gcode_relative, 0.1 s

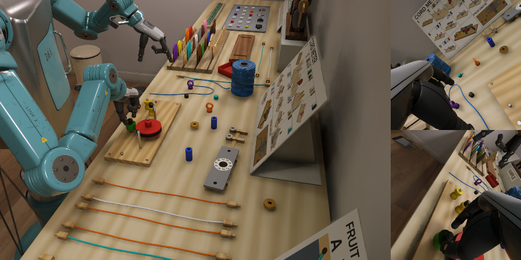R 319 -29 68, 1 0 -100, 58 82 0, 15, tips 15 26 124, 15 69 125, 6 43 74. L 425 188 163, 0 -1 -100, -96 29 0, 67, tips 15 8 124, 16 -104 124, 6 -43 80. Base. Camera 376 -909 643, 14 79 -59, 98 -18 -1

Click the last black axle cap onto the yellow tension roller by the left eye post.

T1 G91 G1 X0.0 Y0.0 Z0.0 A0.0 B0.0 C0.0 S14.8
T2 G91 G1 X0.0 Y0.0 Z0.0 A0.0 B0.0 C0.0 S70.9
T2 M100 (middle) 0.1 -0.2 -1.4
